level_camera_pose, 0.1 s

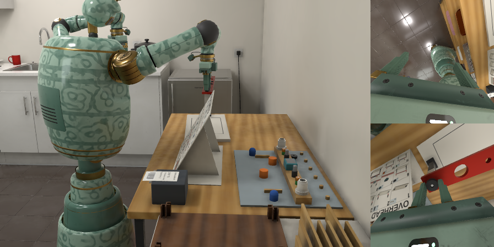R 97 346 1756, 0 100 0, 31 0 95, 29. L -352 241 2020, 0 100 0, 71 0 -71, 110. Base. Camera 609, 0 28 96, 100 2 0
R524586689500600500531500595029 L412560755500600500571500429110 B500500500

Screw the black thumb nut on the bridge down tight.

R524586689500600500531500595043
